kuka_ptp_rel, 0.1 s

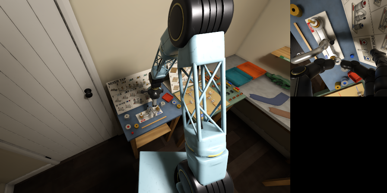R joints -16 32 -1 122 0 22 12, 605 145 133, 7 1 -100, 100 6 7, 14, tips 0 -22 159, 30 95 176, 0 15 161, -30 102 174. Torso joints 580. Base. Camera 16 204 906, 64 1 -77, 1 -100 0

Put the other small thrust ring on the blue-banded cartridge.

PTP_REL {A1 2.62, A2 0.47, A3 1.59, A4 0.94, A5 -1.47, A6 -1.38, A7 -4.69}
GRIP(0.0)
